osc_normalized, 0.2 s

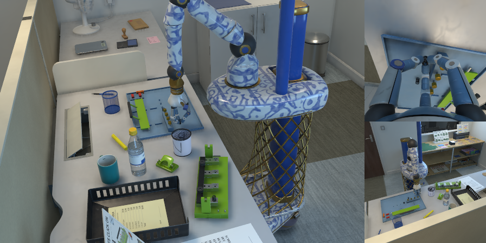R 352 -42 59, -1 0 -100, 94 -33 0, 9, tips 0 -12 147, 11 7 146, -11 7 147. Base. Camera 635 1588 1106, -15 -83 -54, -97 22 -6

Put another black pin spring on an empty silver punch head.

[-0.002, 0.031, 0.084, 0.000, 0.000, 0.021, 1.00, 0.000, 0.000, 0.000, 0.007, -0.001, 0.004, 0.000, 0.000, 0.000, 0.000, 0.000, 0.000]
